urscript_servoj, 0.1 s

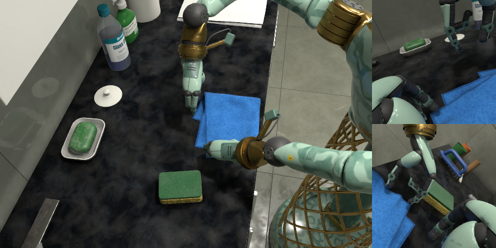R joints 114 86 69 104 -69 -60 -32, 382 -297 83, 0 0 -100, 71 70 0, 17, tips 13 19 105, 12 60 105, 5 36 62. L joints 104 -10 54 78 -102 -14 83, 388 -182 28, -24 -40 -88, -82 56 -3, 26, tips 13 -12 104, 13 -66 105, 5 -37 63. Torso joints 705. Camera 641 166 724, -26 -53 -81, -85 53 -7
servoj([1.9979, 1.4960, 1.2013, 1.8082, -1.2083, -1.0436, -0.5554]) # right
rq_move(202) # right
set_thumb([0.013, 0.019, 0.105]) # right
set_index([0.012, 0.060, 0.105]) # right
set_middle([0.005, 0.036, 0.062]) # right
servoj([1.8127, -0.1680, 0.9478, 1.3698, -1.7718, -0.2371, 1.4490]) # left
rq_move(172) # left
set_thumb([0.013, -0.012, 0.104]) # left
set_index([0.013, -0.066, 0.105]) # left
set_middle([0.005, -0.037, 0.063]) # left
set_torso([0.705])

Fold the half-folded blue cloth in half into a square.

rq_move(203) # right
set_thumb([0.012, 0.019, 0.105]) # right
servoj([1.8060, -0.1715, 0.9423, 1.3592, -1.7466, -0.2316, 1.4243]) # left
